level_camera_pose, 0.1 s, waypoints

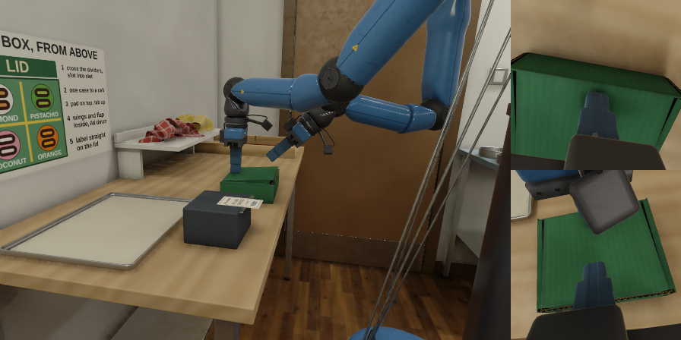R 53 184 908, -72 68 11, 15 0 99, 0. L -52 231 925, -1 100 0, 15 0 99, 0. Base. Camera 1100, 1 24 97, 100 -3 0
R513546477428568511515500599000 L487558481499600500515500599000 B500500500

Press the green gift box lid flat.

R513548477427567511515500599004 L487559481499600500516500599000
